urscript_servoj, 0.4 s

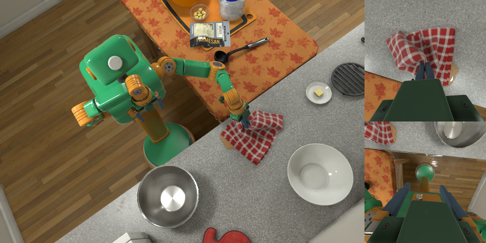R joints 154 3 -97 77 -27 101 -104, 227 18 317, 0 0 -100, 0 -100 0, 80. L joints 45 54 -22 98 50 -105 37, 429 338 87, 32 15 -94, 36 -93 -3, 4. Torso joints 844. Camera 734 -13 1334, -37 9 -93, 56 81 -14
servoj([2.6819, 0.0493, -1.6925, 1.3405, -0.4721, 1.7655, -1.8064]) # right
rq_move(0) # right
servoj([0.7789, 0.9345, -0.3776, 1.7172, 0.8759, -1.8348, 0.6496]) # left
rq_move(242) # left
set_torso([0.844])

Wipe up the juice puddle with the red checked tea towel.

servoj([2.6819, 0.0475, -1.6923, 1.3351, -0.4723, 1.7675, -1.8074]) # right
servoj([0.7792, 0.9201, -0.5910, 1.8332, 0.9814, -1.7698, 0.8131]) # left
rq_move(239) # left
set_torso([0.843])
